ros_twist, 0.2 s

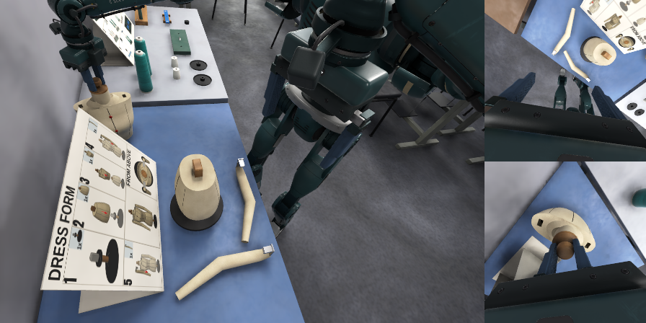R 584 -427 226, 0 0 -100, -82 -58 0, 29. L 446 180 478, 0 0 -100, 0 -100 0, 110. Base. Camera 691 291 704, -48 -39 -78, -76 63 16

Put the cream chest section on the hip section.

right_twist: {linear: {x: 0.000, y: 0.000, z: 0.000}, angular: {x: 0.00, y: 0.00, z: 0.00}}
right_gripper: {position: 0.001}
left_twist: {linear: {x: 0.000, y: 0.000, z: 0.000}, angular: {x: 0.00, y: 0.00, z: 0.00}}
left_gripper: {position: 0.110}
cmd_vel: {linear: {x: 0.000, y: 0.000}, angular: {z: 0.00}}
